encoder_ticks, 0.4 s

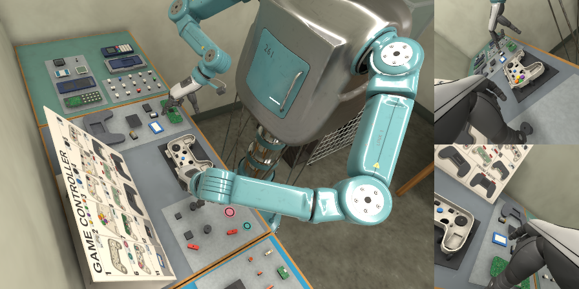R joints 41 42 -83 133 5 -102 100, 329 -161 68, 0 1 -100, 95 -31 0, 72, tips 15 -12 123, 15 105 124, 6 44 74. L joints 53 39 -69 87 89 -57 -52, 445 129 58, 0 0 -100, -7 100 0, 45, tips 15 -4 123, 15 -86 121, 6 -43 74. Torso joints 409. Base. Camera 687 462 756, -44 -49 -76, -84 52 15
2513,2528,1099,3566,2108,888,3187,72,15,-12,123,15,105,124,6,44,74,2653,2491,1268,3041,3056,1399,1457,45,15,-4,123,15,-86,121,6,-43,74,409,0,0,2048

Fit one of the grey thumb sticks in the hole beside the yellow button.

2513,2529,1099,3566,2108,888,3187,72,15,-12,123,15,106,124,6,44,74,2633,2491,1283,2974,3084,1406,1386,20,17,-23,106,17,-67,107,6,-44,74,409,0,0,2048
